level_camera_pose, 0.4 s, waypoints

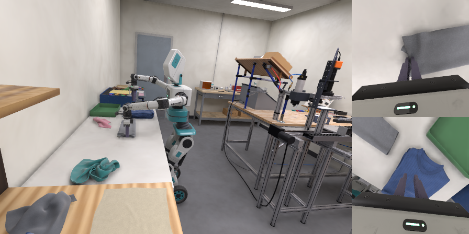R -436 434 1955, 0 100 0, -65 0 76, 24. L -355 617 1383, -3 99 14, -17 -14 98, 7. Base. Camera 1455, 3 29 96, 100 -9 0
R391608739500600500435500576024 L411654596497599514483486598007 B500500500

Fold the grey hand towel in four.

L412654596498599513483487598000
